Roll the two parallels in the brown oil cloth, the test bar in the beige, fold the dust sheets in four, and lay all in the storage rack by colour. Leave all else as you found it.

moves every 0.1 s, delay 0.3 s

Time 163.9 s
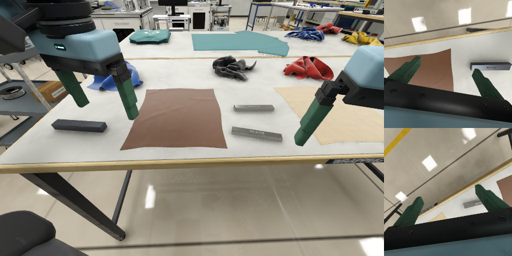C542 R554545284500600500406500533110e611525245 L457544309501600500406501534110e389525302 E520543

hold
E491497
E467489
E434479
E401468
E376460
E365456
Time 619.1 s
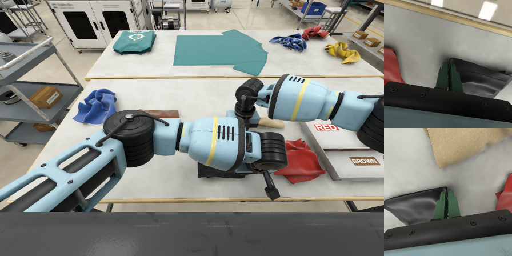C552 R544632337500599484600500500004e599557294 L544632300504599516400504500003e466568295 E500552

hold
R500491501 L500492499
R499476504 L500479498
R498467506500502500500 L499469498500501500504e497482506
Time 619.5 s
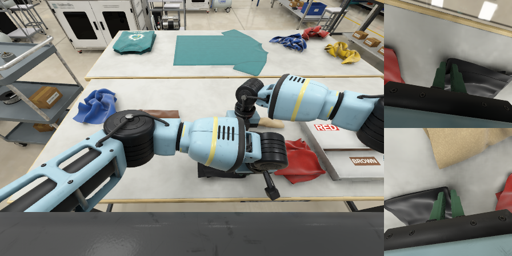C552 R544632337500599484600500500013e599557294 L544632300504599516400504500012e466568295 E500552

R498468504501505500504 L496467498500504500500e494480508
R499473502502509501500e505484499 L489471499501506500505e486483509
R499480501502512501500 L480477501501508499500
R498486501503514501500 L471481505501510499505
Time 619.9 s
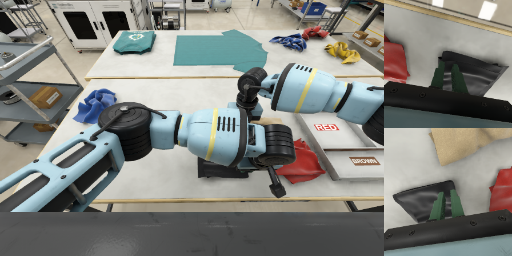C552 R544620338499599485600500496013e599551294 L544620299505599516400504502016e465561297 E500552

R497490500503515501504 L464485507501511500500
R497490500503515501504 L459487507501511500505
R498491500503515500497 L455489505501510499500
R498492501503515500500 L452489504501510499505e448491504
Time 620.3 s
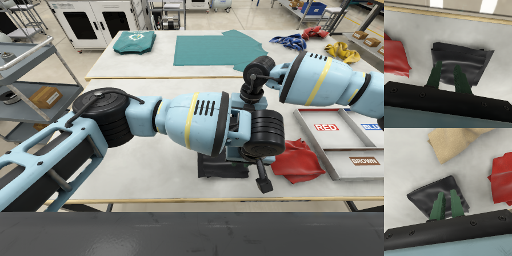C552 R543613339495599490597503476017e603547293 L532611301508598517402505517026e451557302 E500552

R496492501503515501500 L451490504501510500500e447489501
R496492501503515501500 L452491505501511500505e448491496
R496493501503515501500 L455490506501511500500e449493493
R497492501501515501504 L457489506502511499503e450492489
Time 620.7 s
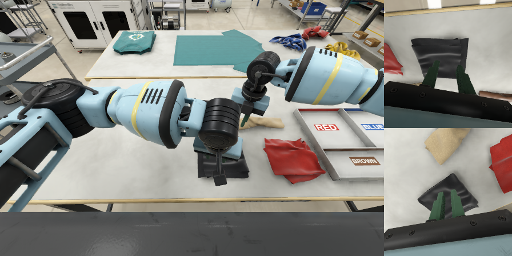C552 R542609339492600496589505455014e605545292 L512606303512598518405506532036e429553304 E500552

R497494500498516502500 L458489506503513498500
R496492500497516502504 L460487507504514498504
R496493499496516502500 L462488506505514498500
R495493499496516502503 L463488505505514498503
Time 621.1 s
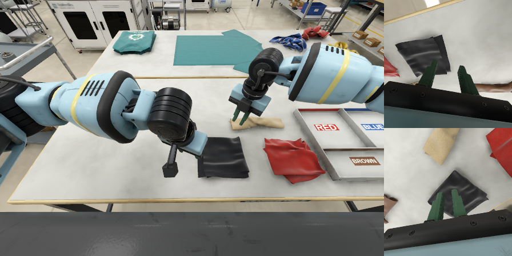C552 R540606339490599499576507435018e605544291 L492602306518597519413507549044e406551299 E500552

R495494500496516502500 L462489504505514498500
R495495500496516502504 L461490504504515498504
R496495500497517502500 L460490504504515498500
R495494500497516502503 L460491504505514497504e461494460
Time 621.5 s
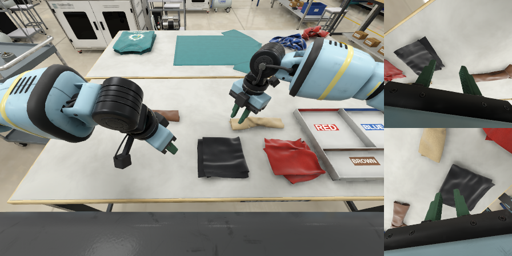C552 R538603339486599496558505419025e605543292 L476597308525594521426505567051e385549289 E500552

R494494501496516503500 L459491505505514497500e463494457
R494495501497514502500 L464492505504512498500e471496462
R495497500498510501500 L474494504503509499500
R498499499498506501500 L486497502502506499500
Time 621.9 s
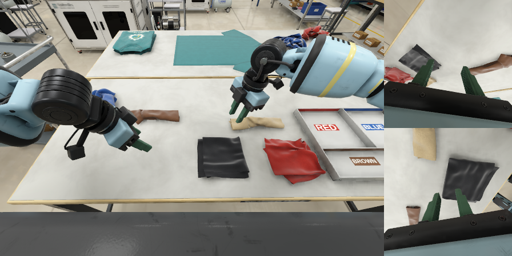C552 R536600339482598495536502407032e605543292 L458592310534592521442502582059e368546271 E500552

L495500501
R500500500500500500505 L499500501500500500504
hold
R500500500 L500500500500500501497
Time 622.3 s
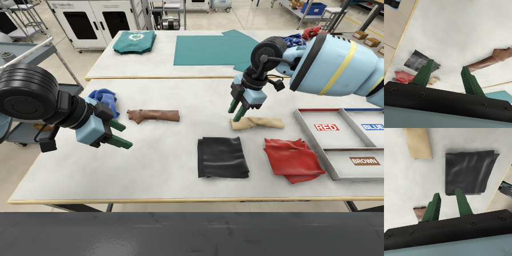C552 R535600339480598495526500403032e605543292 L451591311537590521450501587059e362546263 E500552

R500500500500500500497
L500501500500500500500
hold
L500500500
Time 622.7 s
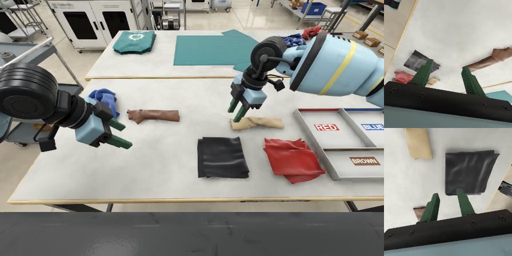C552 R535600339480598495526500403037e604543292 L451591311537591521450500587060e363546264 E500552

hold
B500501500
B501505500
B503509500
B505514500
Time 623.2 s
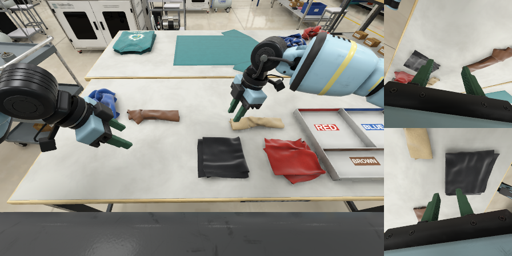C552 R535600339480598495526500403034e604543292 L451591311537591521450500587060e362546263 E500552

R499500501 B506519500
B508524500
B509527500
B510530500
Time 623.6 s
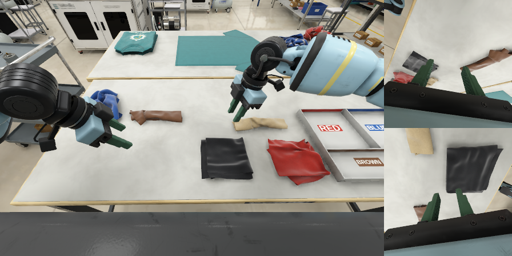C552 R535600339480598495526500403034e604543292 L450591311537591521450500587060e362546263 E500552

B510533500
B511535500
B512536500
B512537500
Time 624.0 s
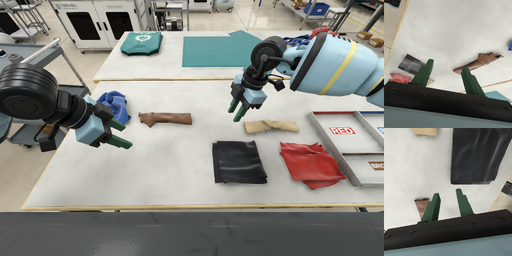C552 R535600339480598495526500403034e604543292 L451591311537591521450500587060e362546263 E500552

B512537500
B512536500
B511535500
B510533500
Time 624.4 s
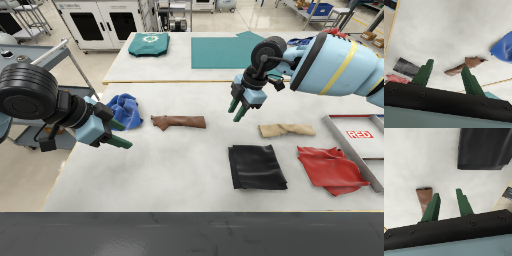C552 R535600339480598495526500403034e604543292 L451591311537591521450500587060e363546263 E500552

B510531500
B509528500
B508524499
B507520499
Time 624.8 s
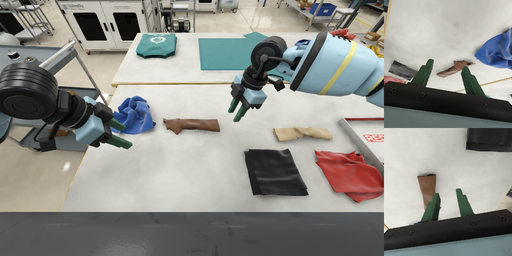C552 R535600339480598495526500403034e605543292 L451591311537591521450500587060e363546264 E500552

B505516500
B503512501
B502507500
hold
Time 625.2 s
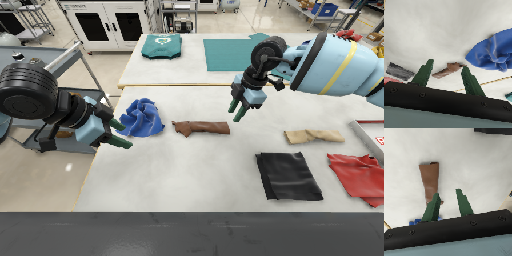C552 R535600339480598495526500403034e605543292 L451591311537591521450501587060e363546263 E500552

hold
B500501500
B501502500
B501504500
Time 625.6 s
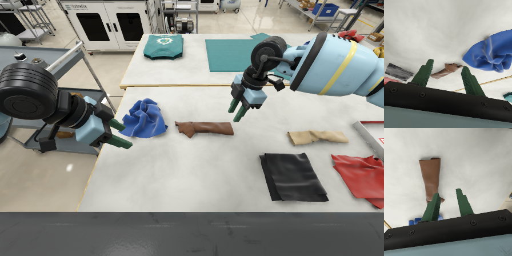C552 R535600339480598495526500403034e604543292 L451591311537591521450501587060e363546263 E500552

B502505500
B502505500
B502506500
B502507500
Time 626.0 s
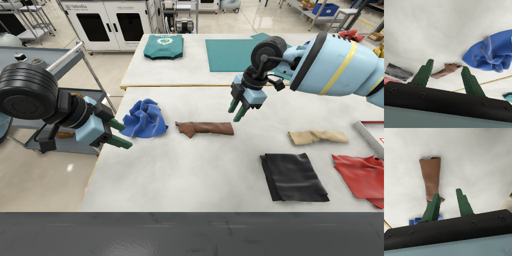C552 R535600339480598495526500403034e604543292 L451591311537591521450500587060e363546263 E500552

B502507500
B502507500
B503508500
B503509500
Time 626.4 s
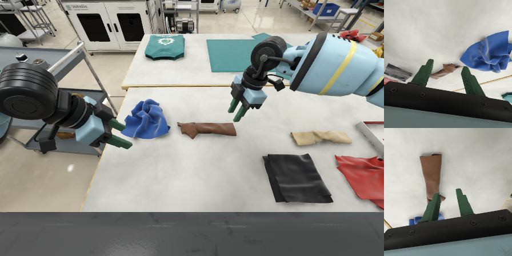C552 R535600339480598495526500403034e605543292 L451591311537591521450500587060e363546263 E500552

B503510500
B503510500
B503510500
B503510500
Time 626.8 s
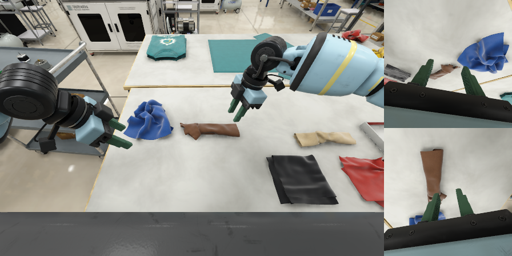C552 R535600339480598495526500403034e604543292 L451591311537591521450500587060e363546263 E500552

B503510500
B504510500
B504510500
B503510500
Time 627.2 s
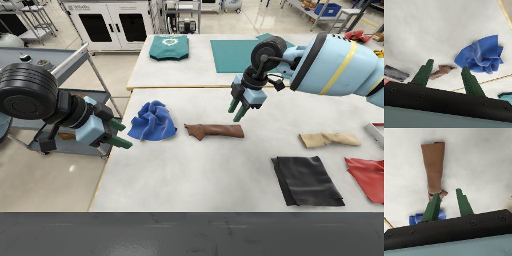C552 R535600339480598495526500403034e604543292 L451591311537591521450500587060e363546263 E500552

B503510500
B503510500
B503509500
B503509500
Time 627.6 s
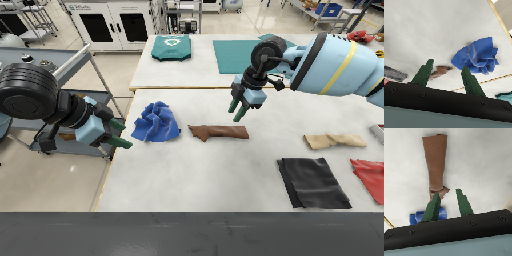C552 R535600339480598495526500403034e604543292 L451591311537591521450500587060e363546263 E500552

B503508500
B502508500
B502507500
B502507500
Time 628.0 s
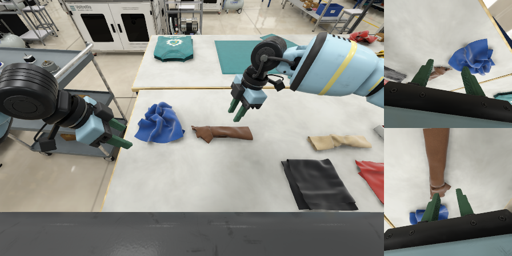C552 R535600339480598495526500403034e604543292 L451591311537591521450500587060e363546263 E500552

B502506500
B502505500
B502504500
B501503500
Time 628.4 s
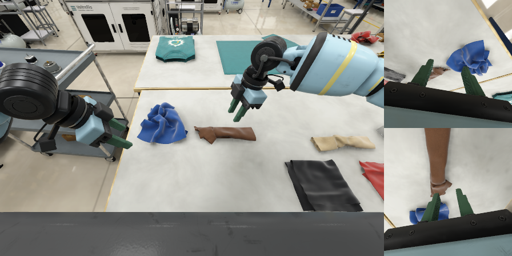C552 R535600339480598495526500403034e604543292 L451591311537591521450500587060e363546263 E500552

B500503500
hold
hold
hold
